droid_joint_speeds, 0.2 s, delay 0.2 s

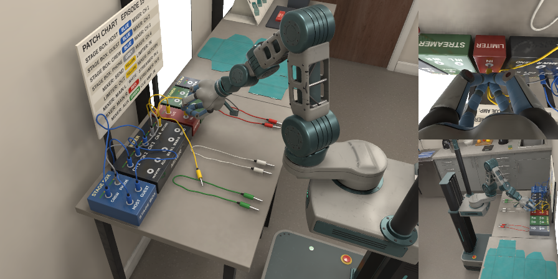R joints -20 59 11 138 -25 -7 -79, 625 -90 950, 72 -3 -70, 50 73 48, 5, tips 0 -9 156, 11 0 157, 0 15 158, -14 0 158. Torso joints 590. Base. Camera 215 845 1758, 24 -69 -68, -94 -35 2

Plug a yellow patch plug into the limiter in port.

[0.00, 0.00, 0.03, 0.01, 0.00, -0.04, -0.02, 1.00, 0.000, 0.000, 0.000, 0.008, 0.000, 0.004, 0.000, 0.012, 0.007, -0.013, 0.000, 0.008, 0.000, 0.000, 0.000, 0.00]
